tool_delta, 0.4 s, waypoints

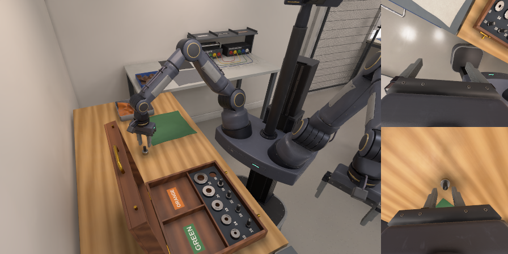R -205 707 808, 0 100 0, -96 0 27, 36. L 439 548 369, 0 100 0, -70 0 71, 110. Base. Camera 772, 1 60 80, 100 -2 0

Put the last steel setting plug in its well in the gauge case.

R502502505500500500494 L500500500 B500500500
